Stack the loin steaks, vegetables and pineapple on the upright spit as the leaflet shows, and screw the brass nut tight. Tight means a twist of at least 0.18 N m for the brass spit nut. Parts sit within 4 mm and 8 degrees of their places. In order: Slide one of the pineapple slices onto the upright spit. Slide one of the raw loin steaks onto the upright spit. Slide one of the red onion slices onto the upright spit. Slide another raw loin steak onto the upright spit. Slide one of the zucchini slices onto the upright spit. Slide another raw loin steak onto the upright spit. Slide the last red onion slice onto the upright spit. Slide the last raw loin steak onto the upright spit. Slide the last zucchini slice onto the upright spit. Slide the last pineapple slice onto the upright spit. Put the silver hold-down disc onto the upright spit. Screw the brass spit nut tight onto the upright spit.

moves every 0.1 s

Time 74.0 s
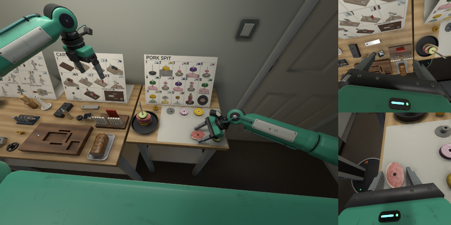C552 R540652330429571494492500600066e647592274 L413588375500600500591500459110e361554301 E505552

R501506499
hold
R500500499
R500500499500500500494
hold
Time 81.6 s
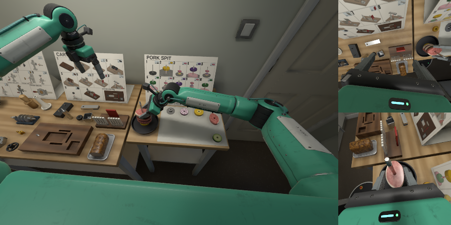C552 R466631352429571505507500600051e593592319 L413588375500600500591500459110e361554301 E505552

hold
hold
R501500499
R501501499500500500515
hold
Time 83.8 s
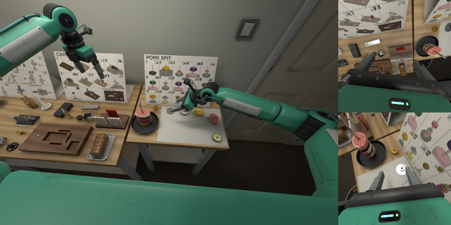C552 R510632366434571524535500594063e625589302 L413587375500600500591500459110e361554301 E505552

R542512521500511500500
R532515516500509500500
R521518509500505500500
R510518503
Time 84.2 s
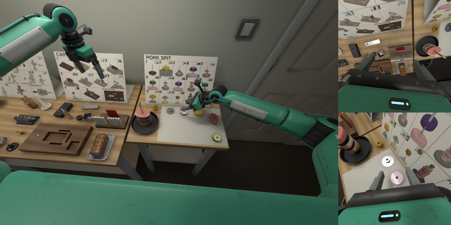C552 R525640373437571533546501589063e631591296 L413587375500600500591500459110e361554301 E505552

R502516499500501500500
R499509498
R500502499
hold
hold
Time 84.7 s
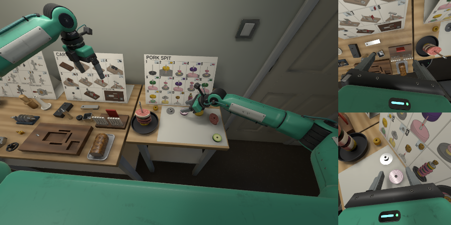C552 R525643373437571533547501588063e630593296 L413587375500600500591500459110e361554301 E505552

R500505499
R499510499e496502502
R499513499
R500512499501500499500
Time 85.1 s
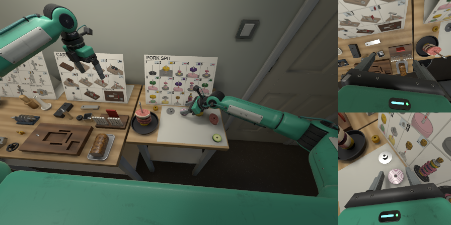C552 R524648373437571533547501588063e630594296 L413588375500600500591500459110e361554301 E505552

R500512499
R501510499
R501509499
R501508499
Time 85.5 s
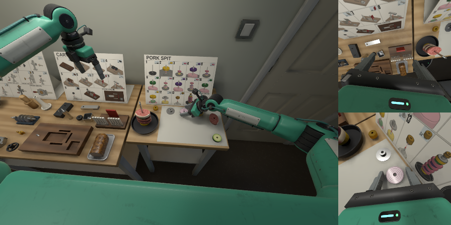C552 R525653373438571533547500588063e628596295 L413588375500600500591500459110e361554301 E505552

hold
hold
R500500499500500500494
hold
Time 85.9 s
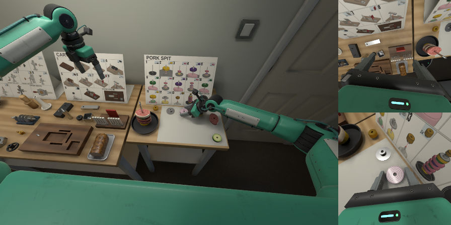C552 R524654373438571533547500588057e628597295 L413588375500600500591500459110e361554301 E505552

R501500500500500500494
hold
R500500499500501500494
hold
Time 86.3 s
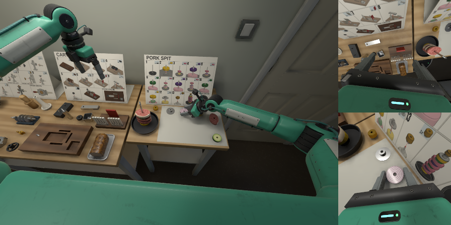C552 R525654374438571533547500588050e628597295 L413588375500600500591500459110e361554301 E505552

R500501499500500500500
hold
R500500499500500500494
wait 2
R500492499
